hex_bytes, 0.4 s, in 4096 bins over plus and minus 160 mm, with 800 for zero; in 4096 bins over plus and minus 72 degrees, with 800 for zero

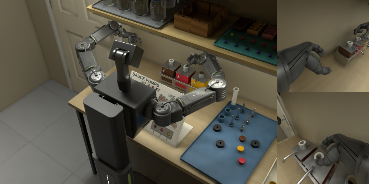R 240 1176 1587, -64 74 22, 31 -2 95, 43, tips 13 11 104, 20 68 105, 5 67 105, -8 34 55, -18 33 50. L -82 1148 1778, 39 76 -51, -80 0 -60, 49, tips 13 -8 104, 20 -70 106, 5 -70 106, -8 -34 55, -18 -33 50. Base. Camera 1391, -4 66 75, 100 6 0

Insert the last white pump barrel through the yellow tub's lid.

61C6E65817B880E84E770800800800800800800800800800800800800800800800800800800800800800650800800800800800800800800800800800800800800800800800800
